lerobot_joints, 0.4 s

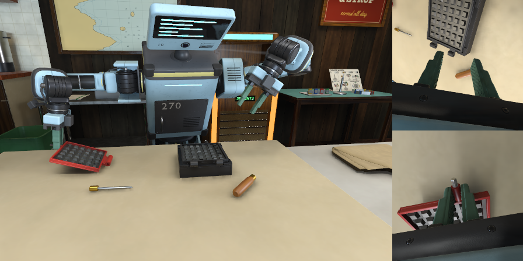R joints 115 96 -82 127 84 -98 123, 345 -489 72, -1 -17 -98, -100 3 0, 12. L joints -39 131 84 100 -53 75 -138, 500 155 215, -4 -52 -85, 12 84 -52, 43. Torso joints 369. Base. Camera 1166 -177 373, -92 22 -32, 23 97 0
{"right_j1.pos": 115.3, "right_j2.pos": 95.5, "right_j3.pos": -82.3, "right_j4.pos": 126.8, "right_j5.pos": 83.8, "right_j6.pos": -97.8, "right_j7.pos": 122.6, "right_grip.pos": 11, "left_j1.pos": -39.0, "left_j2.pos": 131.2, "left_j3.pos": 84.1, "left_j4.pos": 100.0, "left_j5.pos": -52.8, "left_j6.pos": 74.6, "left_j7.pos": -137.8, "left_grip.pos": 39, "t1.pos": 368.9, "forward.pos": 0.0, "left.pos": 0.0, "turn_left.pos": 0.0}

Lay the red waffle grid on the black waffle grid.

{"right_j1.pos": 115.8, "right_j2.pos": 90.4, "right_j3.pos": -80.0, "right_j4.pos": 126.5, "right_j5.pos": 79.6, "right_j6.pos": -102.9, "right_j7.pos": 119.7, "right_grip.pos": 0, "left_j1.pos": -39.0, "left_j2.pos": 131.1, "left_j3.pos": 84.2, "left_j4.pos": 100.1, "left_j5.pos": -52.8, "left_j6.pos": 74.6, "left_j7.pos": -137.8, "left_grip.pos": 39, "t1.pos": 368.9, "forward.pos": 0.0, "left.pos": -0.1, "turn_left.pos": 0.0}
